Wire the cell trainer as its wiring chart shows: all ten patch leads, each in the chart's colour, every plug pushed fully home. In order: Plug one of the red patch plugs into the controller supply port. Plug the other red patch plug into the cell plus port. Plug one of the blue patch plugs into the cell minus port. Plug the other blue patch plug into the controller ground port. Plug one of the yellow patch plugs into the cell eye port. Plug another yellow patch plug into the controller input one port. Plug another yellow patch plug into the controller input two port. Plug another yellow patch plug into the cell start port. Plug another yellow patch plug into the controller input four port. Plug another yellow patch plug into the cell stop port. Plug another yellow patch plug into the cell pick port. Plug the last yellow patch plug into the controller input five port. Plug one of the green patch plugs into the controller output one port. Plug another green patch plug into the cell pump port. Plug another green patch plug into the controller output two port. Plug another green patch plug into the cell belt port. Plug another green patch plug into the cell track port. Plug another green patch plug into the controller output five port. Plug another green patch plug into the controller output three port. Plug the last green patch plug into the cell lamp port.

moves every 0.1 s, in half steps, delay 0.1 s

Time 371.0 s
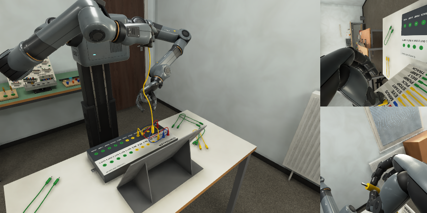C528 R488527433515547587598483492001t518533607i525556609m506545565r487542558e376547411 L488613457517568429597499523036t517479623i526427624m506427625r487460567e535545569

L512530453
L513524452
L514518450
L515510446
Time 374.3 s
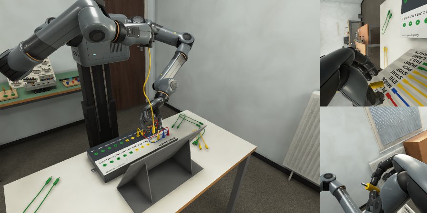C528 R488527433515547587598483492001t518533607i525556609m506545565r487542558e376547411 L496621430517569430597498523034t517478623i526428624m506429625r487460567e536546541

Lt500496500i500504500m500505500
Lt500496500i500504500m500505500
Li500504500m500505500
Lt500497500i500504500m500505500
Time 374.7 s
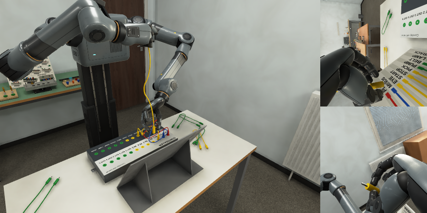C528 R488527433515547587598483492001t518533607i525556609m506545565r487542558e376547411 L496621430517569430597498523022t517473623i525433624m506435625r487460567e536546541

Lt500497500i500504500m500505500
Lt500496500i500504500m500506500
Lt500496500i500504500m500506500
Lt500496500i500504500m500506500
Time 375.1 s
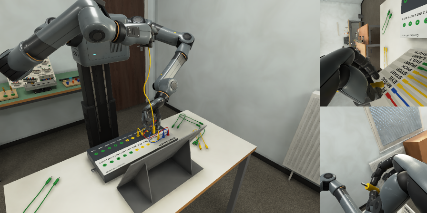C528 R488527433515547587598483492001t518533607i525556609m506545565r487542558e376547411 L496621430517569430597498523014t517470623i525437624m506441625r487460567e536546541

Lt500496500i500504500m500506499
Lt500501500i500504500m500500499
Li500504500
Li500504500
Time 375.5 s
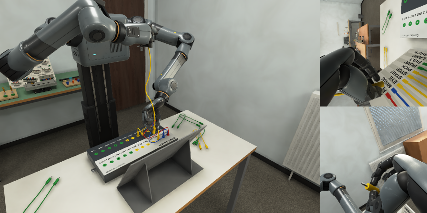C528 R488527433515547587598483492001t518533607i525556609m506545565r487542558e376547411 L496621430517569430597498523009t517469624i524442624m506444625r487460567e536546541

Li500505500
Li500505500
Lt500497500i500502500
Lt500493499i500502499m500502499r500500499
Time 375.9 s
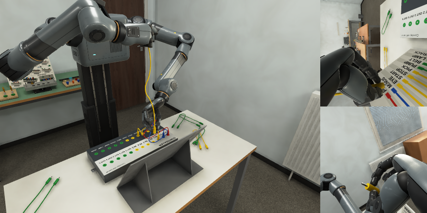C528 R488527433515547587598483492001t518533607i525556609m506545565r487542558e376547411 L496621430517569430597498523008t517470624i524447625m506444624r487460567e536546541

Lm500503499r500500497
Lt500493498i500502499
Lm500504499r500500497
Lt501493498i500503499r500500497
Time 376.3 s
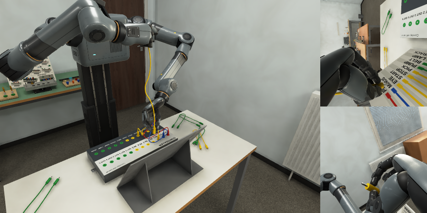C528 R488527433515547587598483492001t518533607i525556609m506545565r487542558e376547411 L496621430517569430597498523005t517467624i524447624m506444625r487460564e536546541

Lr500500497
R498500499498500499500 Lt500493498r500500497
R489510491493500496500 L499496506m500504498r500500497
R477522481485500493500e475500503 L499490513r500499498
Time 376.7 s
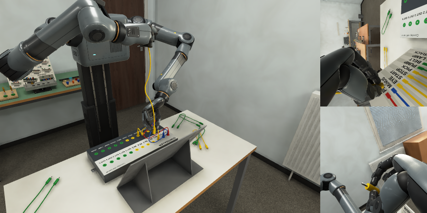C528 R488527433516548586598482492001t518533607i525556609m506545565r487542558e376547411 L496621431517569430597498523004t517466623i524448624m506444625r487460560e536546541

R466534472480500490500 L499484521t500492498m500505498r500499498
R462542467474500489500 L500482523500502500500
R460548466472500488500t500503499i500495497 L499480525r500499498
R461550469472500488500 L499478525i500503499
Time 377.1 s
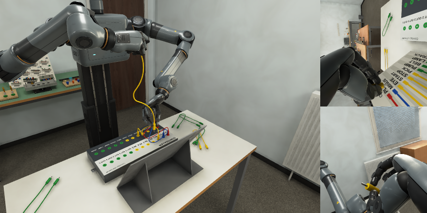C528 R481534427520559579597475495001t518533607i525556609m506545565r487542558e369548413 L496618434517569430598498522003t517466623i524448624m506444625r487459558e537543545

R464554471472500488500 L500480526500502500500r500499499
R468554471471500487500 L500482526t500492498
R470556472470498488500 L500480523
R471560475471496489500e467510515 L498478522
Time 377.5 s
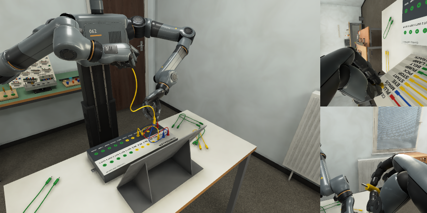C528 R473548419527573563593464502001t517533607i525555609m506545565r487542558e359552416 L495613441516569429598498521003t517466623i524449624m506444625r486458557e539539550

R473562479470494491500 L499474521498502499500t501491497
R475562480470494491500 L499474521m500506497
R477564481472494492500 L498472518
R477566481472494492500 L498470515t500492498
